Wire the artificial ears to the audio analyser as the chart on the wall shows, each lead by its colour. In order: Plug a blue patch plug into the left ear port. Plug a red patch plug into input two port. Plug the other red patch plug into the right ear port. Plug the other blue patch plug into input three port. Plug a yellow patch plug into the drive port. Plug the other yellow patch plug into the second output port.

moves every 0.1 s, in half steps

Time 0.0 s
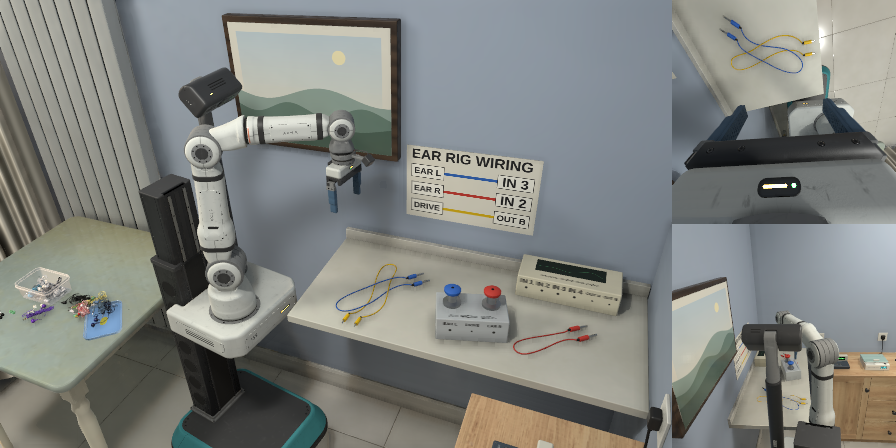C532 R497703601500600501444501417110e404652599

R500500500500500500493
R504504501500498500500
R512512503500494500489
R521520508500490500500
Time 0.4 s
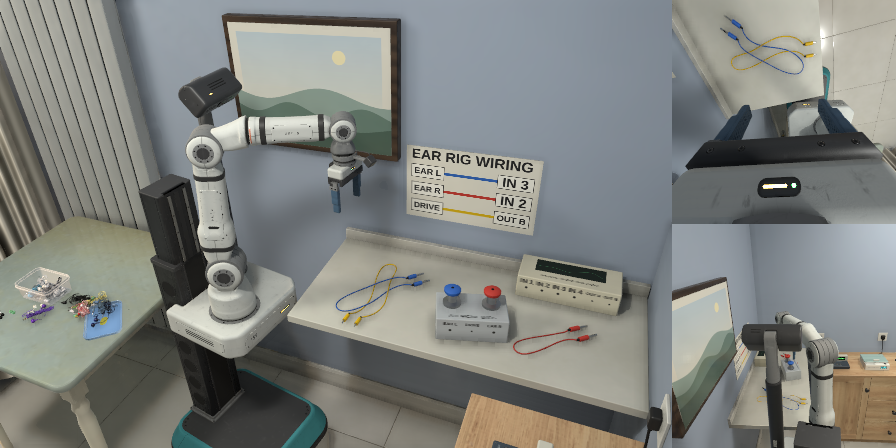C532 R499705601500600501446501416097e405652599

R529528510500486500493
R534536511500482500500
R542544513500478500493
R549552517500474500500
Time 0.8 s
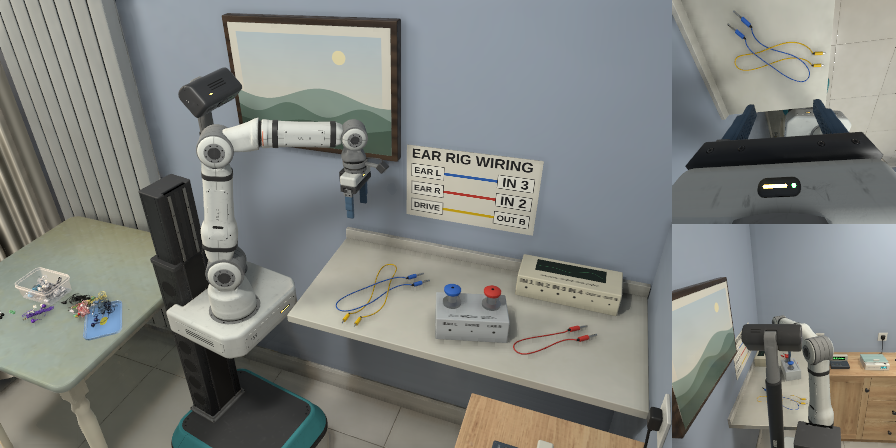C532 R507713604500600501458500409083e412653599

R558560522500470500494
R562568524500468500500
R562572524501468498493
R562572523501466498500
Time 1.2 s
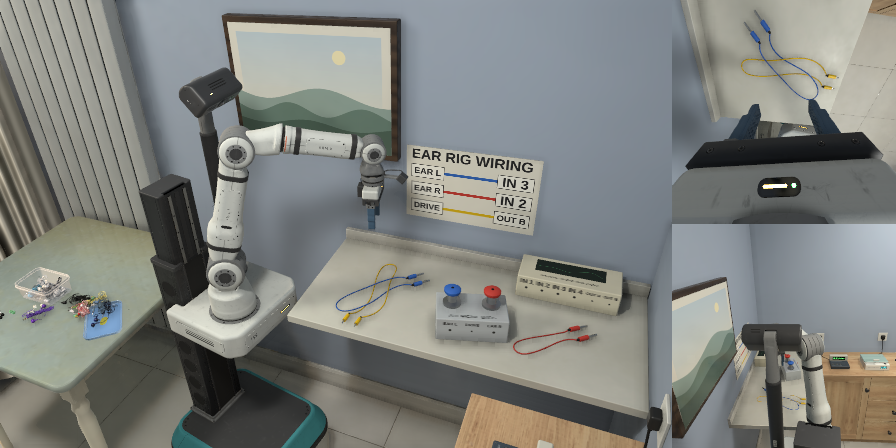C532 R519727609500600500480500402069e425655601

R562570523501466498494
R564570523500468500500
R560570522500468500493
R560570522501466498500
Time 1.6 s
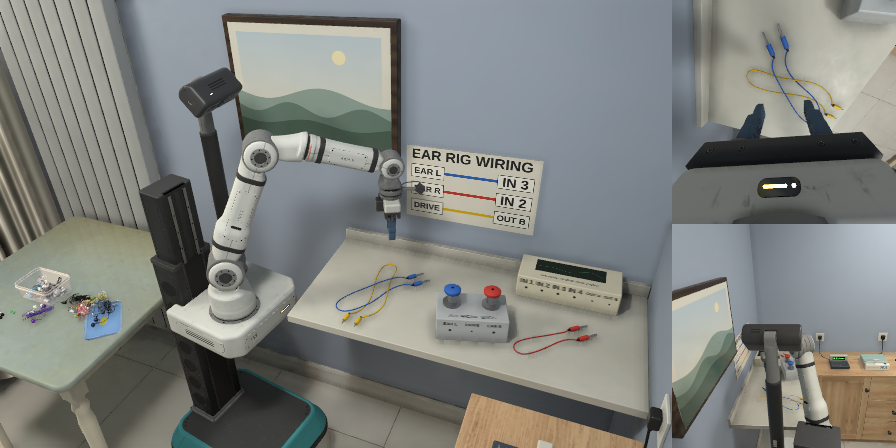C532 R532742614499600500504500400056e440660603

R560566524501466498494
R558560523501470498500
R551554518500472500493
R542546513500476500500
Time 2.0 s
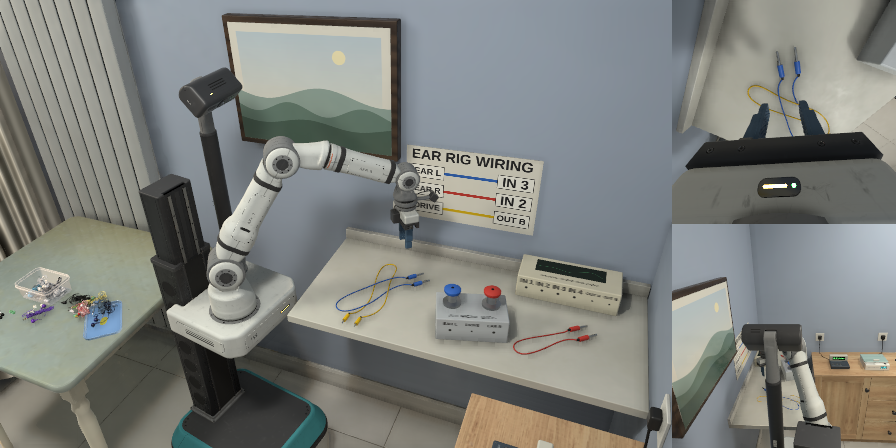C532 R543754619499600500526500403043e454667606

R536538512501480498493
R530530510501486498500
R521522508500490500500
R514514504500494500500
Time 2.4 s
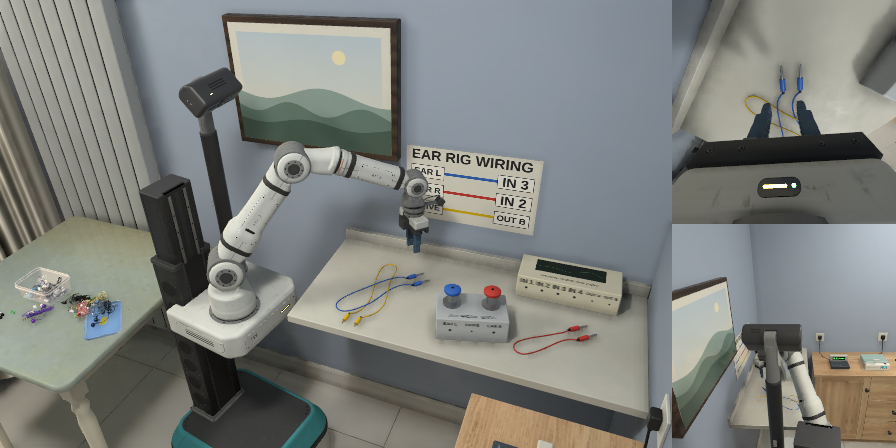C532 R549760621499600500535500406036e461672608

hold
hold
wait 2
R498506499
R498514499
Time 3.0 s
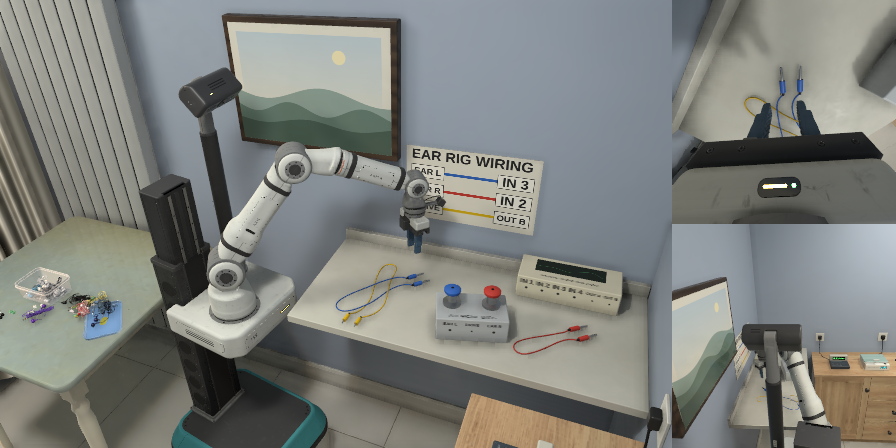C532 R549761621499600500536500407036e461672608

R498524501
R498532501
R494540500
R493548502
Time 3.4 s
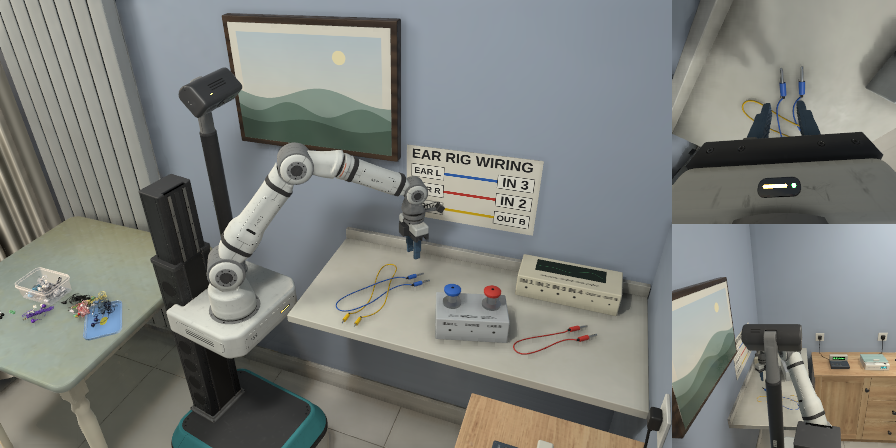C532 R549767621499600500536500407036e463673608

R494560500
R496568501
R500566500
R500556500501502498503
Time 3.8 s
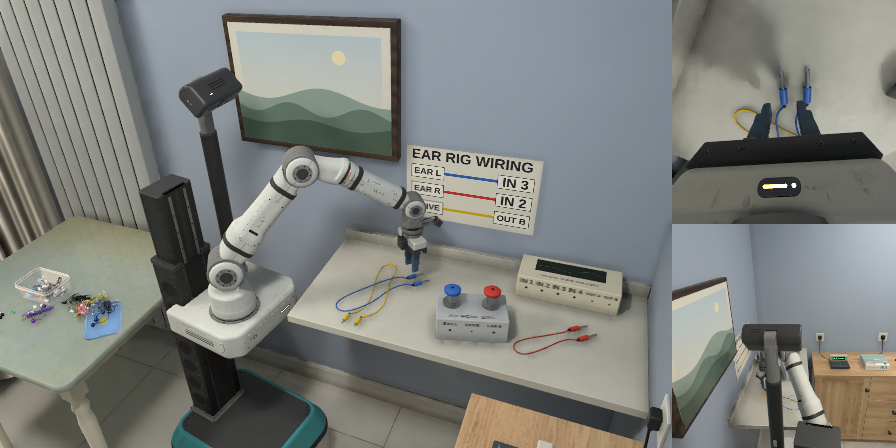C532 R548780621499600500536500407036e467677609

R499544502
R498536501500500500497
R499528502
R500522500
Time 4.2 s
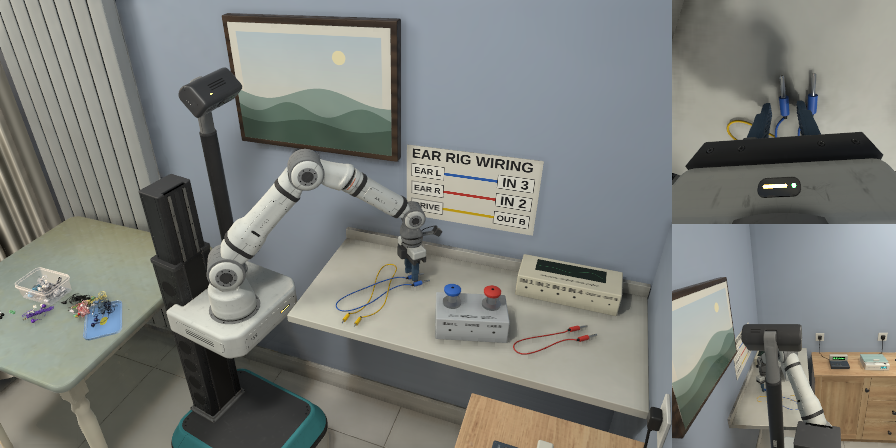C532 R548788621500600500535500406036e470679609

R500510500
hold
hold
R500498500500500500465
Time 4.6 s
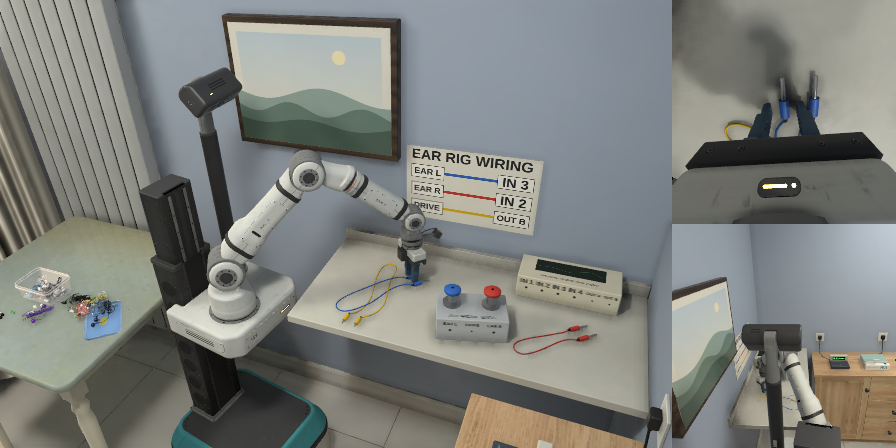C532 R548790621500600500535500406035e470680609

hold
hold
hold
hold
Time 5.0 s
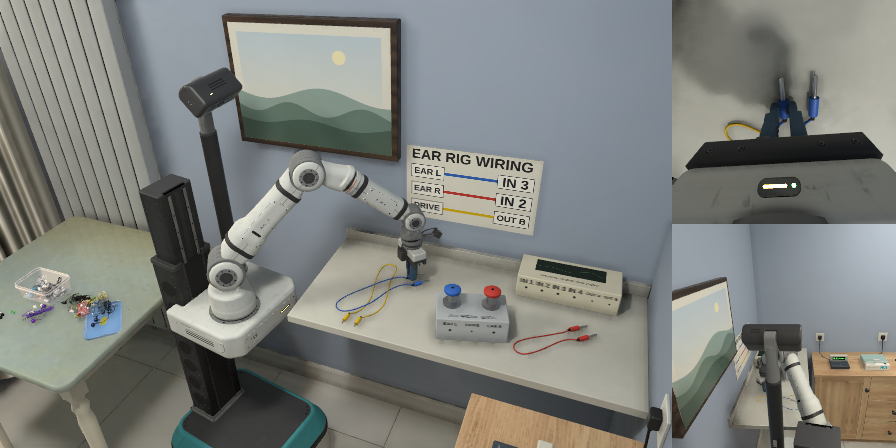C532 R548790621499600500535500406013e470680609

hold
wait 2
R498492499
R498482499
R500468500
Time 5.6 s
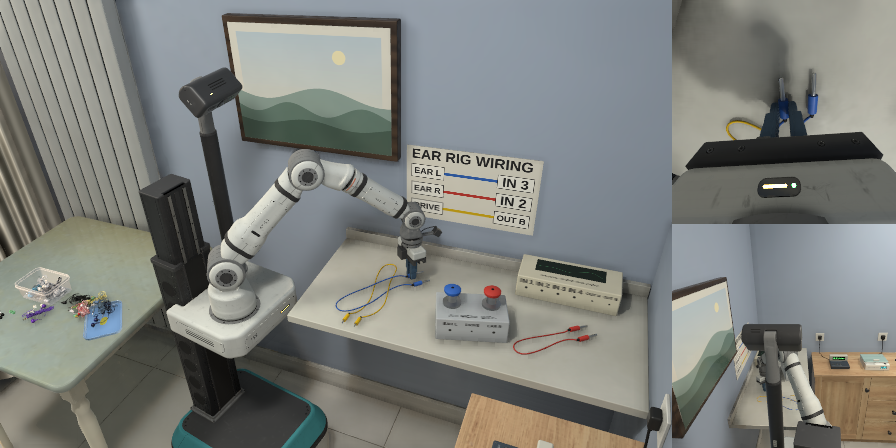C532 R547787621500600500535500406013e470679609

R500460500
R498450501
R496440501502500499500
R497428497503500497500
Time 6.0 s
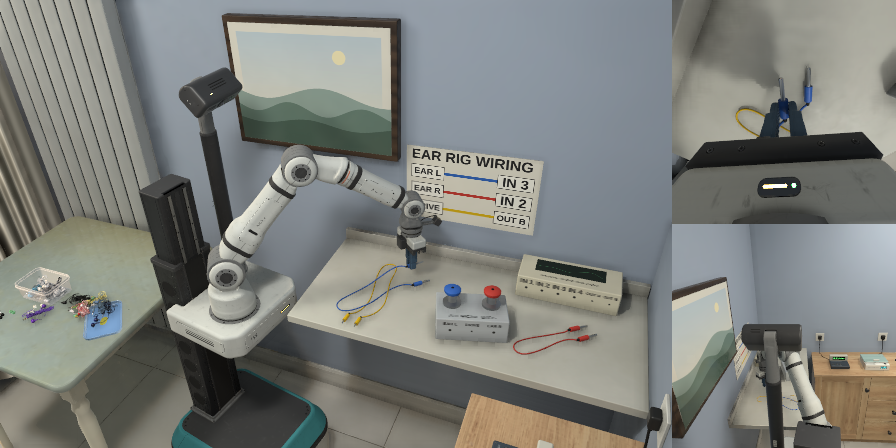C532 R547776621500600501535501406013e465675608

R492420492502500494500
R484420490502500492500
R472424489504500491500
R465428485504500491500
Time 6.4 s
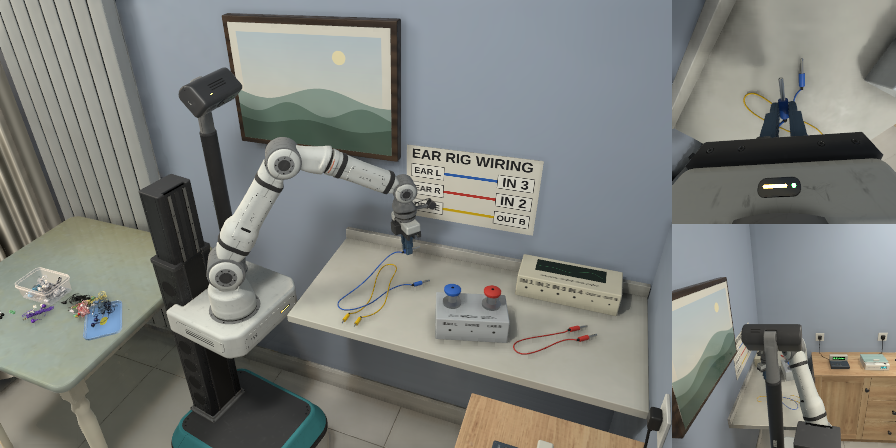C532 R543760619507600504535501406013e455668606

R461430484503500490500
R459430483503500490500
R459432481504500491500
R464428480504502491500
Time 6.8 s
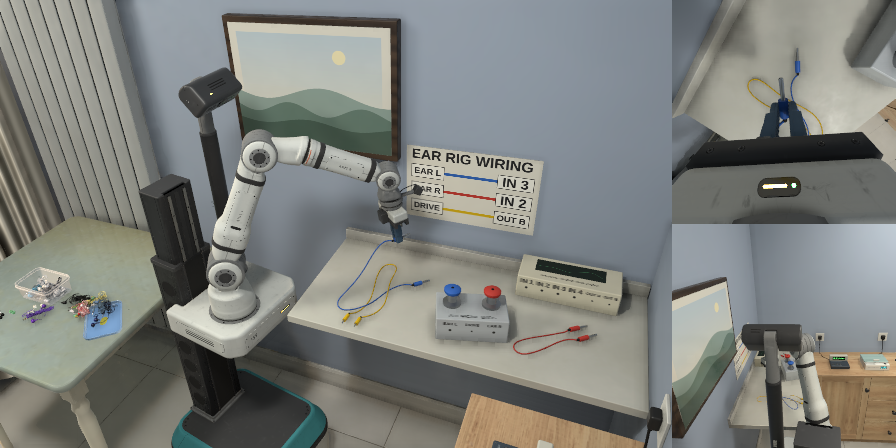C532 R536748616513599506535501406013e440660603

R470426482503500490500
R475422485504500486500
R477422486506500485500
R475422485506500483500
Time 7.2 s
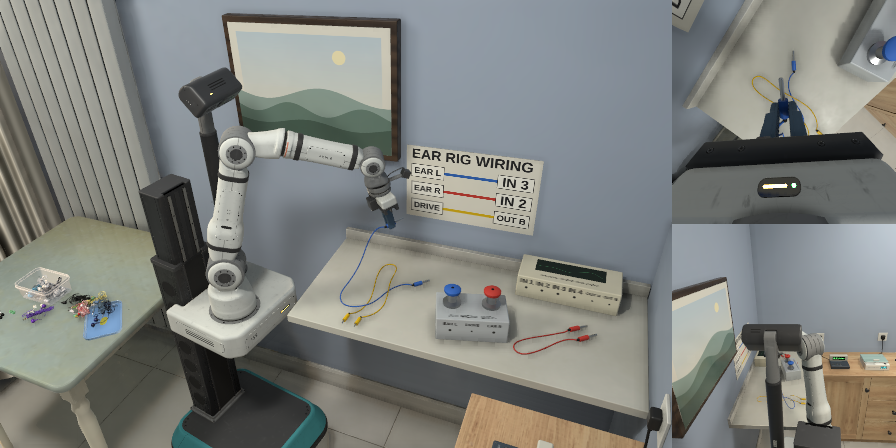C532 R530732612522597509535501406013e426655601

R477422486506500483500
R478420488506500483500
R480420489506500485500
R480418489506500485500
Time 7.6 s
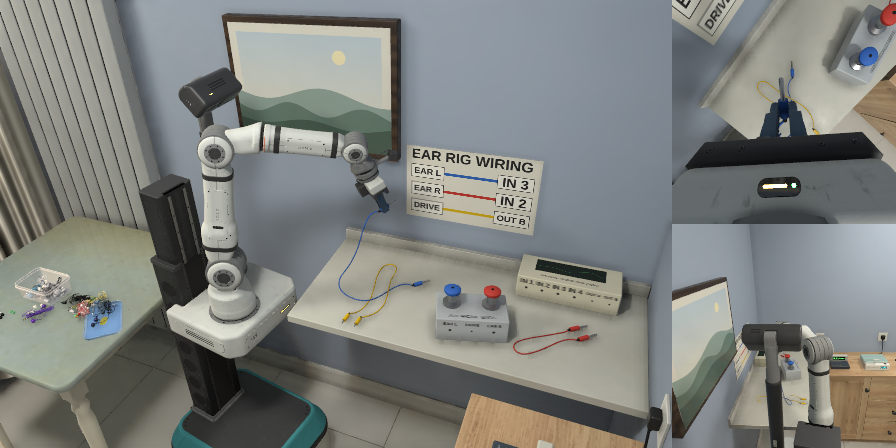C532 R526715609533593514535501406013e413653599

R482418489506500483500
R483416487506500483500
R483416487505500483500
R484416490505500483500
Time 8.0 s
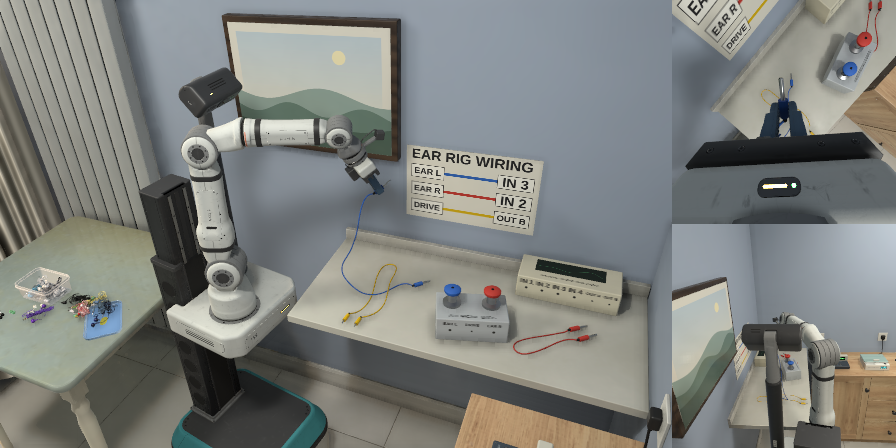C532 R521696606546587518535500406013e402652599

R484416490506500483500
R484416490506500485500
R485418488506500485500
R488424491506500485500
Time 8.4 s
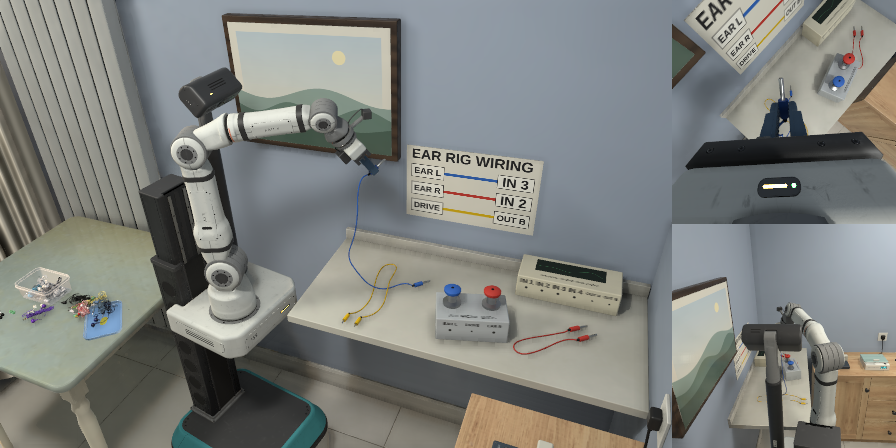C532 R518679604555580522535501406013e395653600

R494432492505500487500
R495446495503500488500
R497456495503500490500
R497466497502500492500
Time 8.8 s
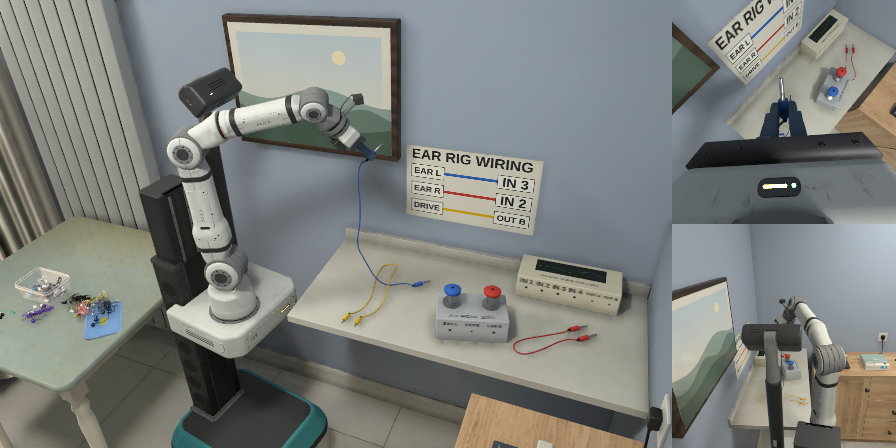C532 R517668603561575524535500407013e393653600

R497474497
R498488499501500498500
hold
R500500500
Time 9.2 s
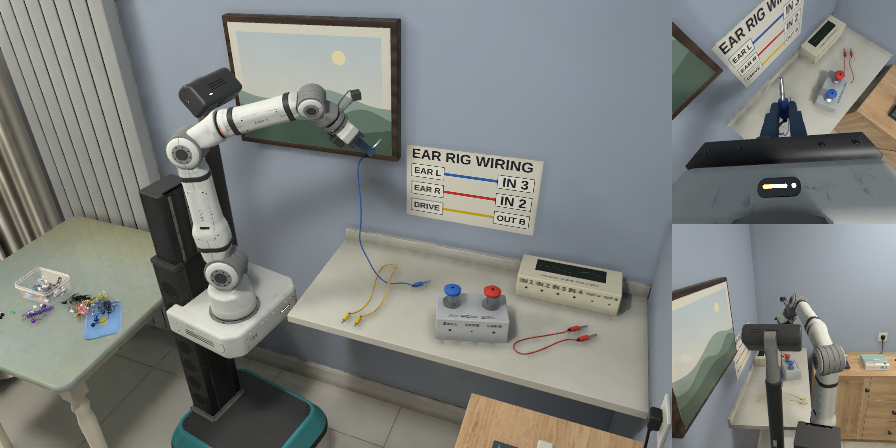C532 R517665603562574524535500406013e392653600

hold
hold
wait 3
R499494502501500498500
R499488502
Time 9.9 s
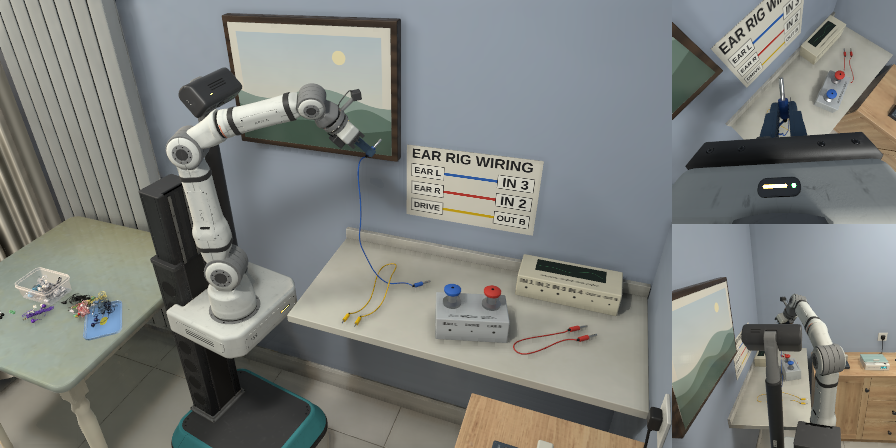C532 R517665603563574524535500407013e392653600

R498482501503500497500
R498478501503500495500
R497470503502500492500
R497462505502500492500
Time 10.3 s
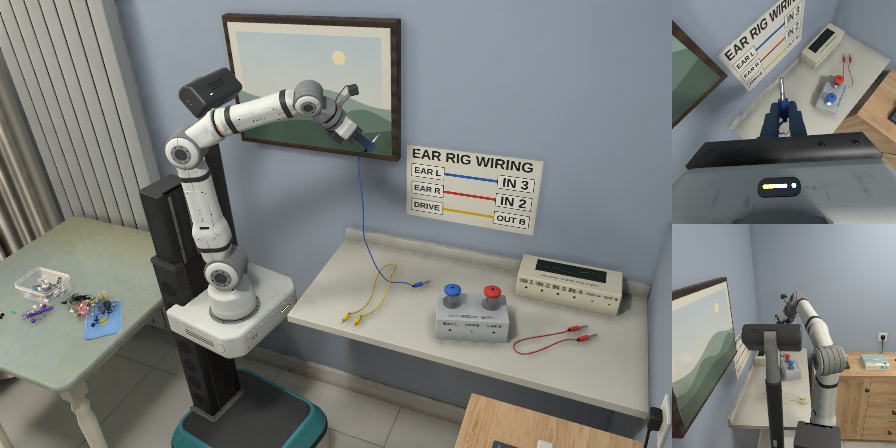C532 R516660603565571525535501407013e392653600

R497456505504500491500
R495452503504500491500
R494450500503502488500
R496450501503502488500
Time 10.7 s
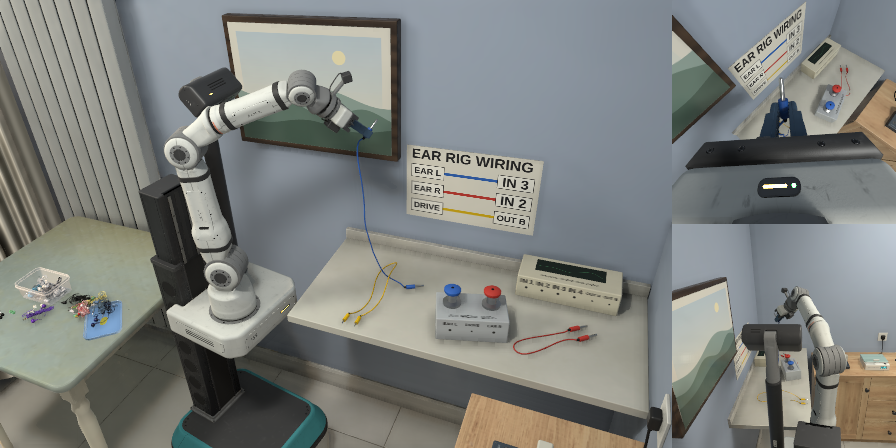C532 R515652604569567527536501407013e391653601

R497448503505500489500
R497448505505500489500
R497450503503500488500
R495448503503500488500
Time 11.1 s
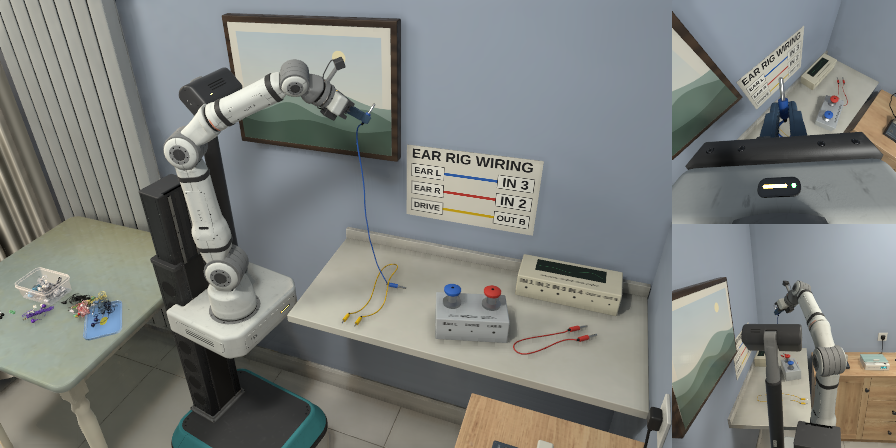C532 R514640605575560528535500406013e391653601

R495448503505500489500
R495448505505500489500
R495450505503500490500
R495450505503500490500
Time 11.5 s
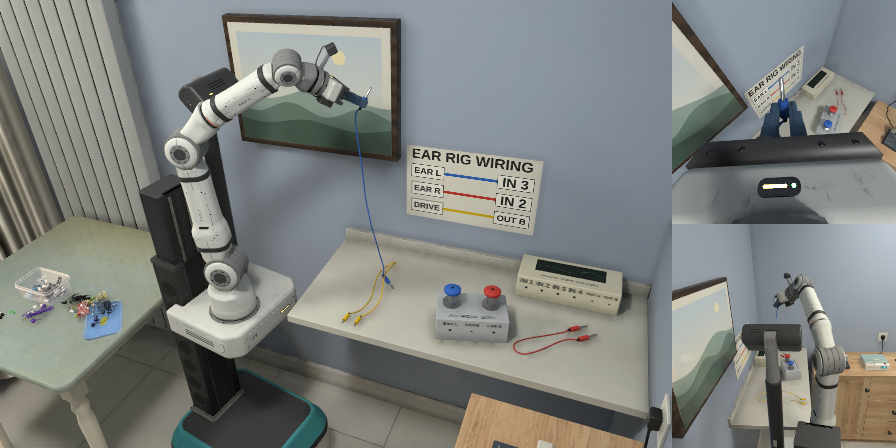C532 R513629606579553530535500406013e392653601

R495450503504500491500
R493450502505500489500
R491454502503500490500
R493458502503500490500
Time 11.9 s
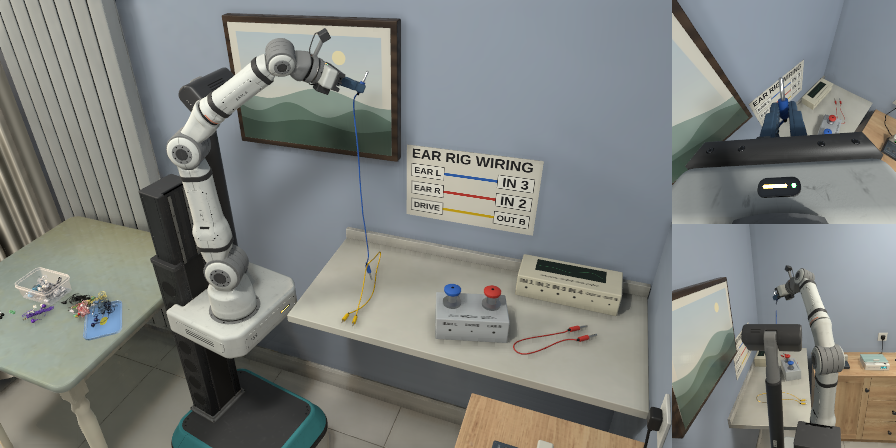C532 R512620606583547531535500406013e393653601

R496466501504500493500
R496474501503500495500
R496480501501500496500
R496486501501500496500
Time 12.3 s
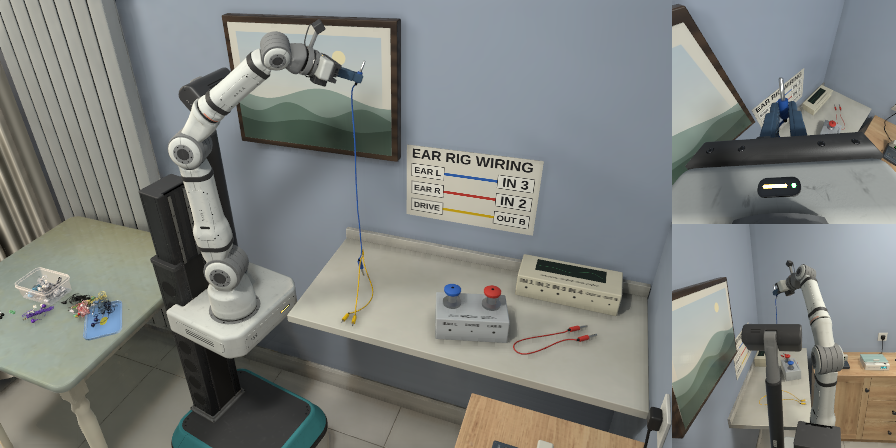C532 R511614606585543532535501406013e394653601

hold
hold
R500498500
hold
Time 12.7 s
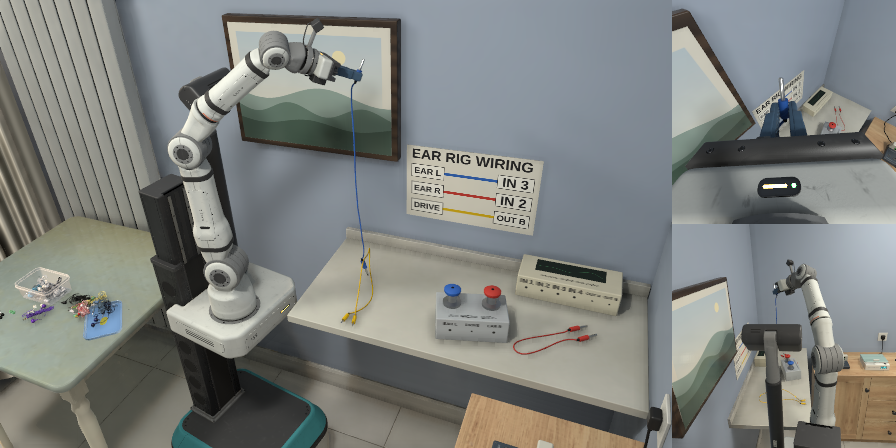C532 R510613606585542532535501406013e394653601

hold
hold
hold
hold
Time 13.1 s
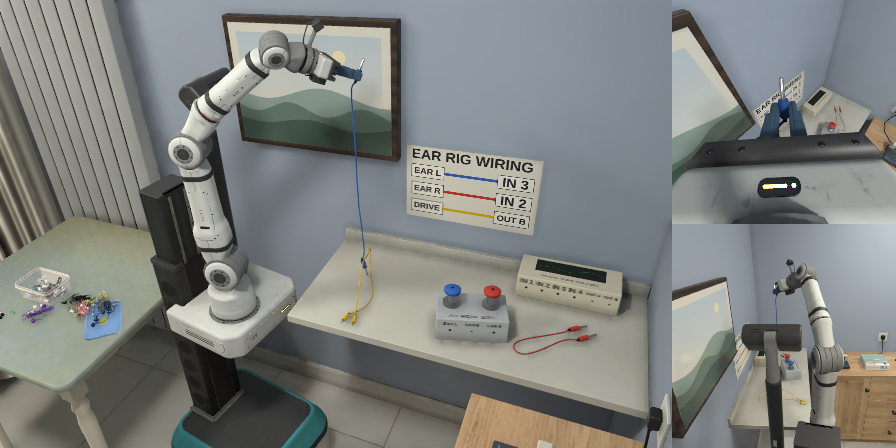C532 R510613606585542532535501406013e394653601

hold
hold
hold
hold
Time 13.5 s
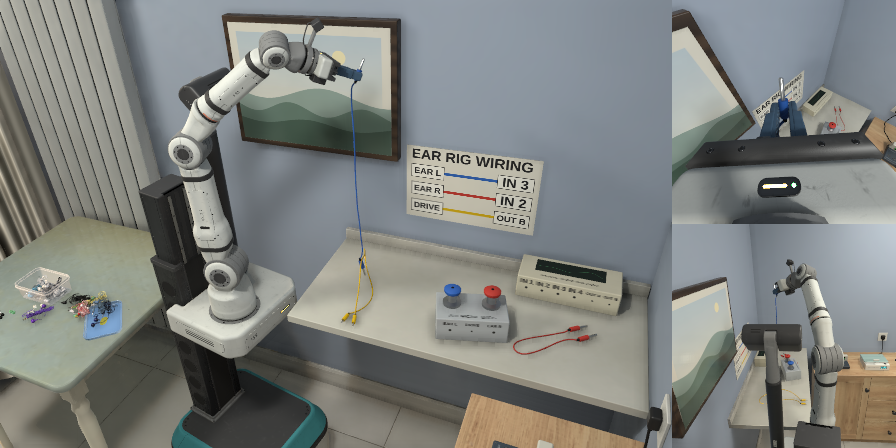C532 R510613606585542532535501406013e394653601

hold
hold
hold
hold
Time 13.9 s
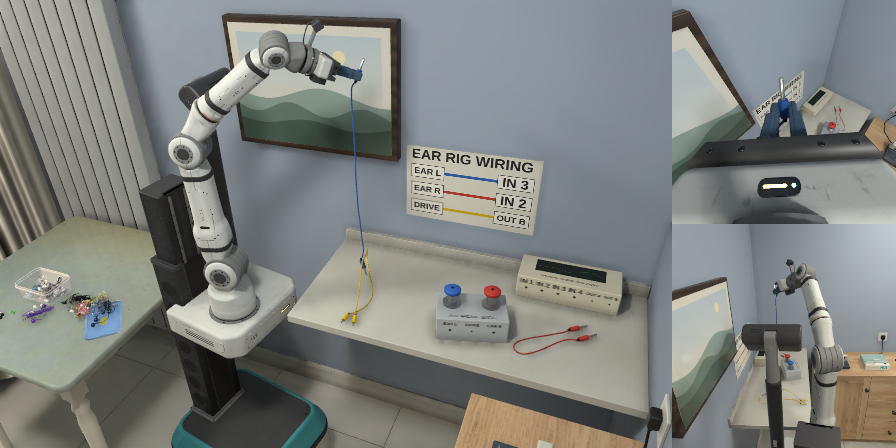C532 R510613606585542532535501406013e394653601

hold
R491500504
R482500506
R468498510
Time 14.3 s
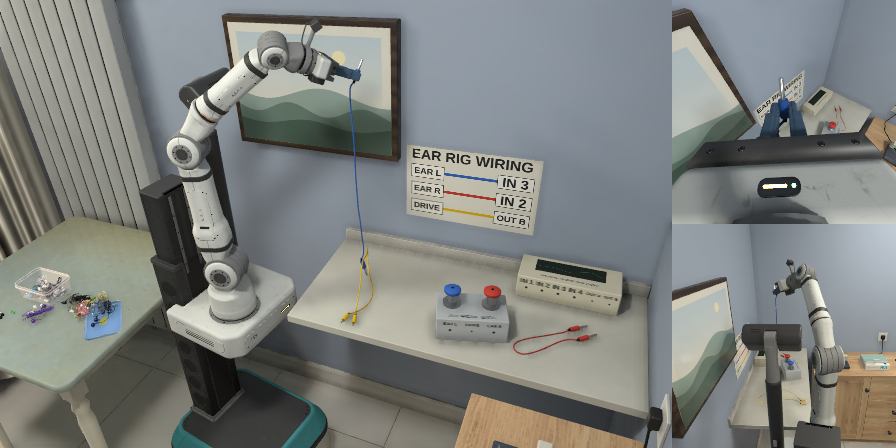C532 R509613607585542532535501406013e392653601

R459498514
R450498518498498501500
R442496518
R437496519
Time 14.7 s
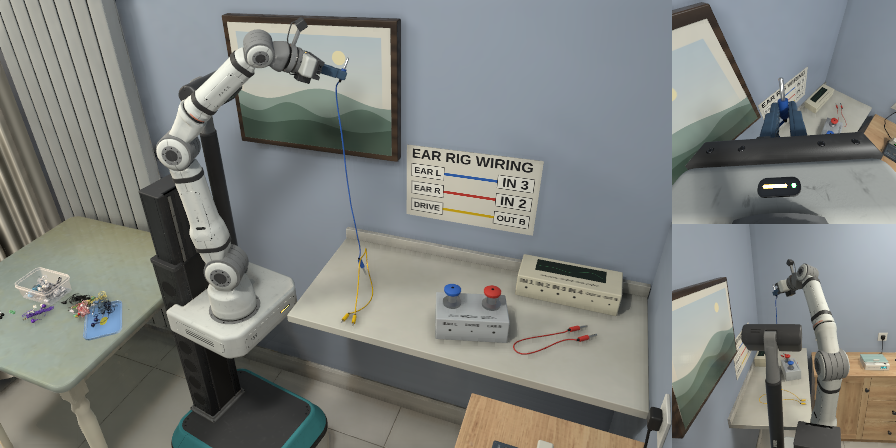C532 R499612610585542532536500407013e384654602

R435498518
R442498518
R453498515
R466498512
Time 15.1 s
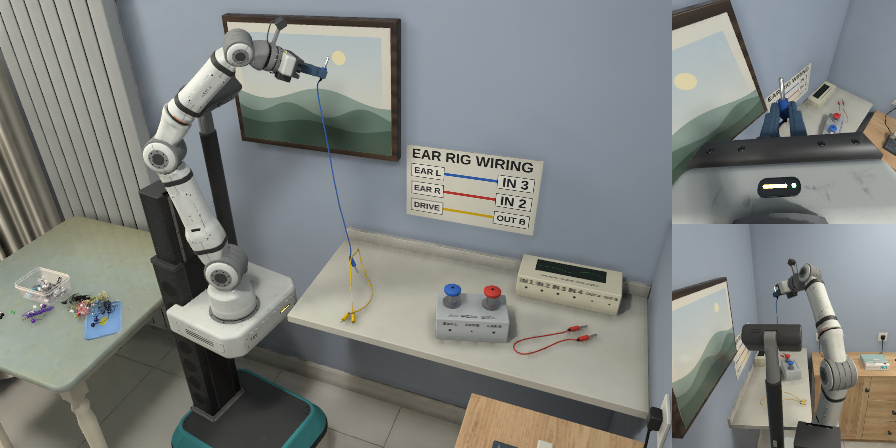C532 R487612614585542532536500407013e375656602

R478498507
R489500503
R498500501
hold
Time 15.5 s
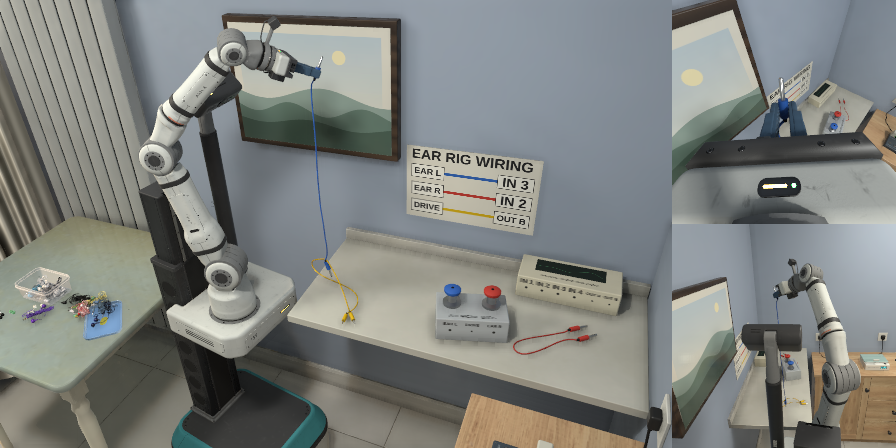C532 R484612615585543532536500407013e372657602

hold
R500500500
hold
hold
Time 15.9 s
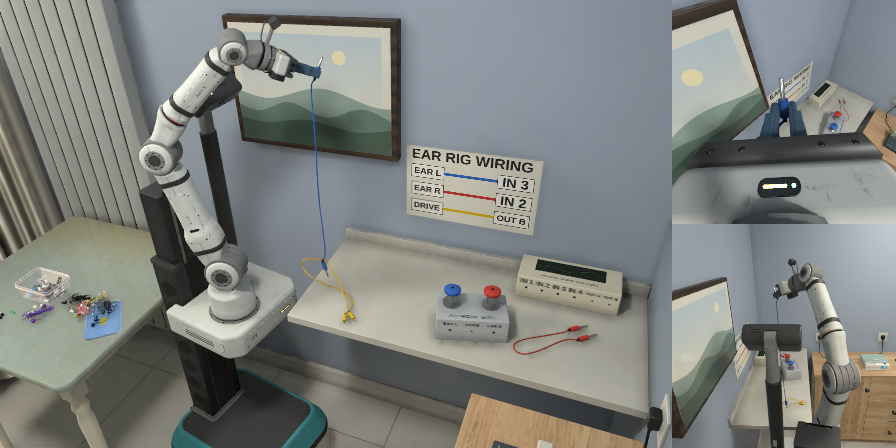C532 R484612615584543532536500407013e372657602

hold
hold
hold
hold
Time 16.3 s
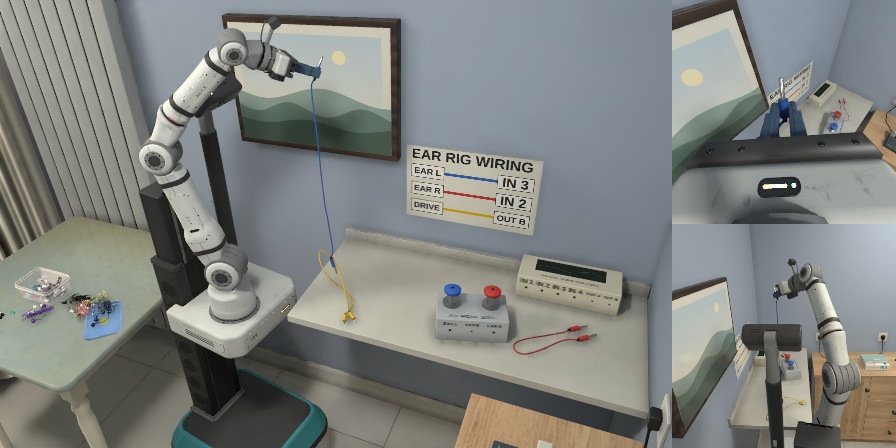C532 R484612615584543532536500407013e372657602

hold
hold
hold
hold
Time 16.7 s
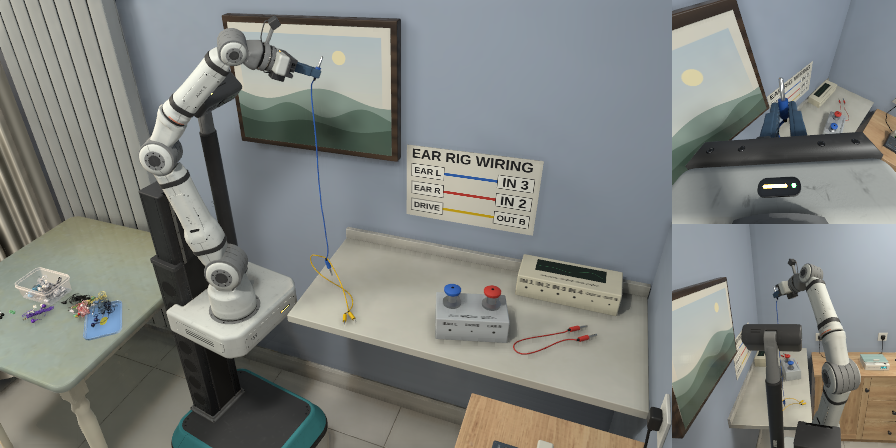C532 R484612615584543532536500407013e372657602

hold
hold
hold
hold
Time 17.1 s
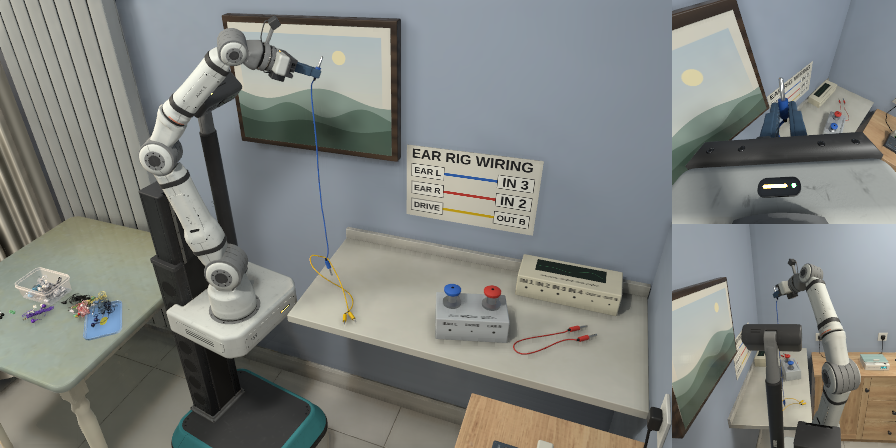C532 R484612615584543532536500407013e372657602

hold
hold
hold
hold
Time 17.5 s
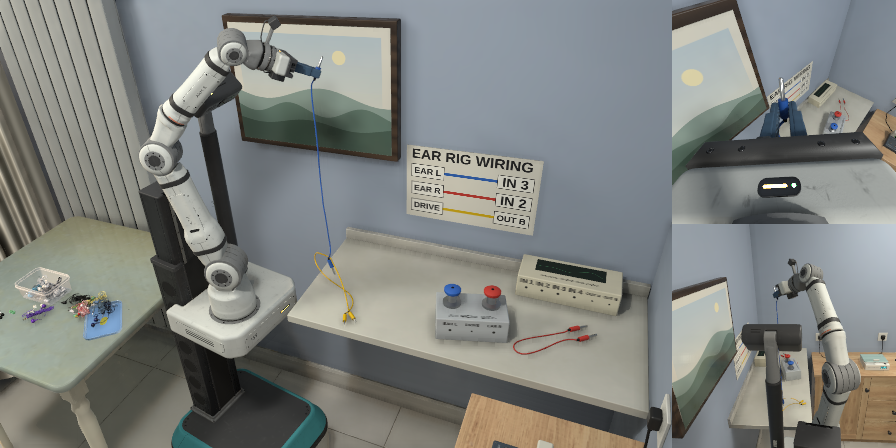C532 R484612615584543532536500407013e372657602

hold
hold
hold
hold
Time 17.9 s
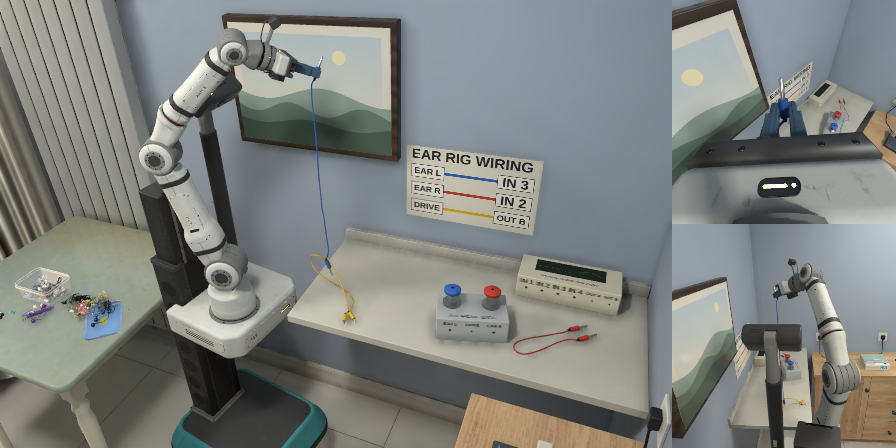C532 R484612615584543532536500407013e372657602

hold
R508502502500498500500
R517504505
R530506504500496500500
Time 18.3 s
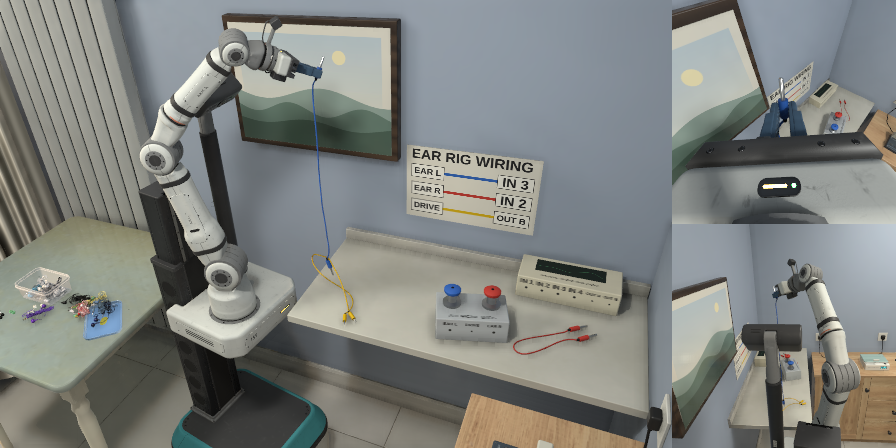C532 R485612615584543533536500407013e373657602

R536506505500494500500
R544506505500494500500
R554506508500494500500
R558508509500492500500
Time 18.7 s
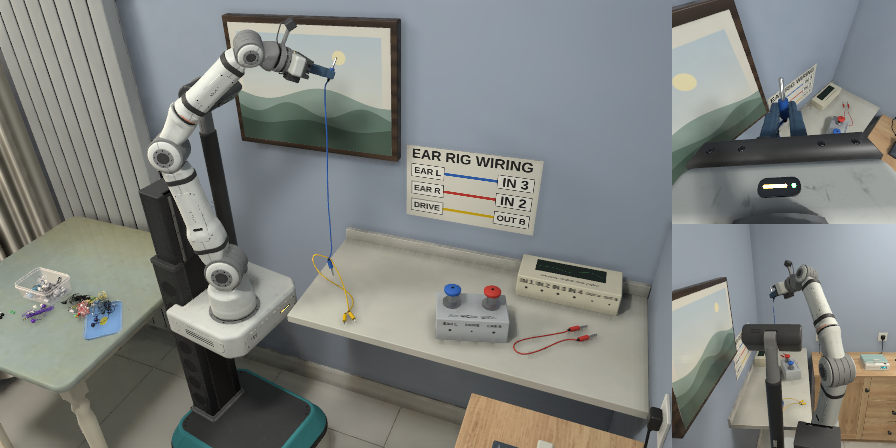C532 R493613616583543536540500408013e380655601

R560510509500492500500
R557510511502492499500
R555508512502492499500
R555508510500492500500
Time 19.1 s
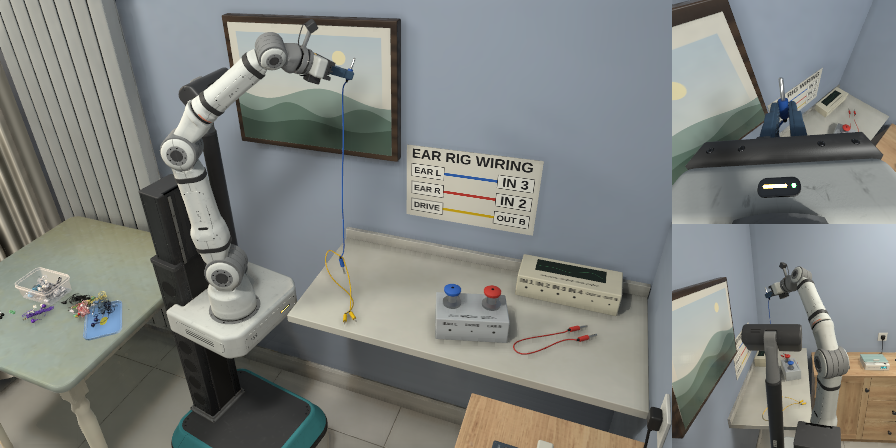C532 R505615618581543541545500411013e389653600

R558508509500492500500
R558510509500492500500
R558510509501492498500
R555508510501492498500
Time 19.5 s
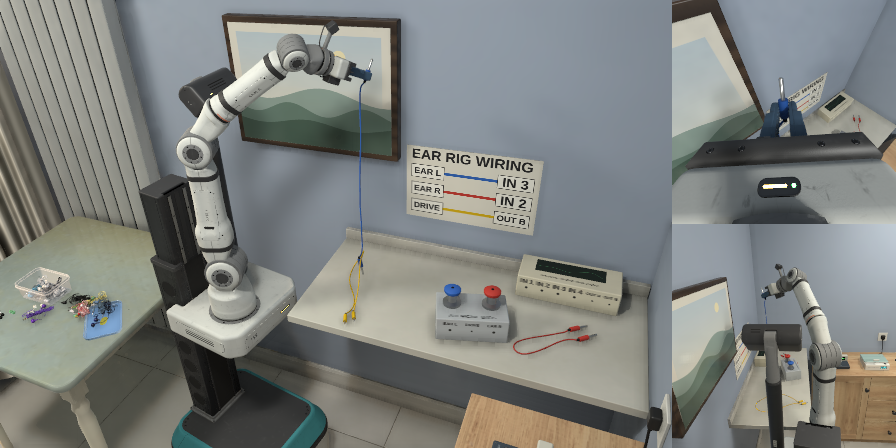C532 R518618621578543546551500414013e401652599

R555506510500492500500
R549506509500492500500
R542506505500494500500
R531504502501496498500
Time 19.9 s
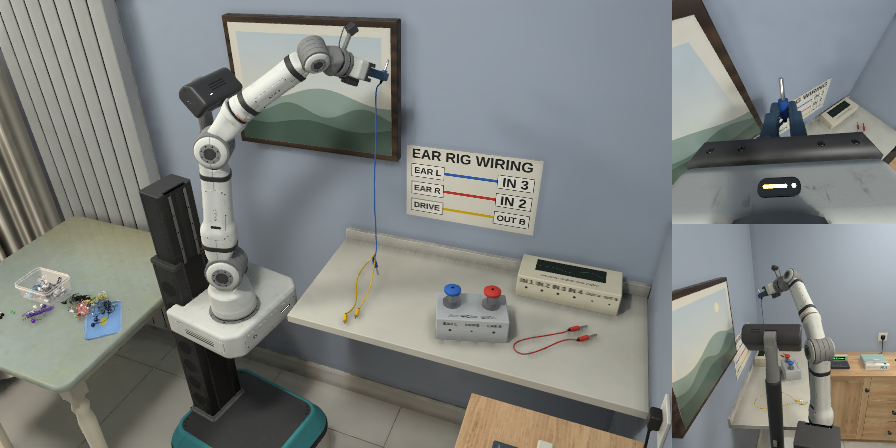C532 R528619623575543550555500416013e412653598

R520500503
R510500503500498500500
R504500501
hold
